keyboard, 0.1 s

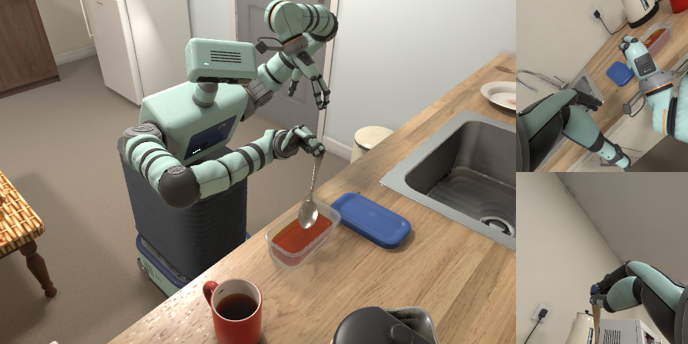R 127 469 687, 52 5 -86, -23 -95 -20, 0, tips 14 34 104, 20 43 106, 7 42 105. L 120 452 899, 0 100 0, -71 0 70, 81, tips 13 10 103, 18 -89 104, 3 -90 105. Camera 616, 0 60 80, 100 0 0

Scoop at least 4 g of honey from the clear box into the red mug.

R> a2 f7 s3 e1 j1
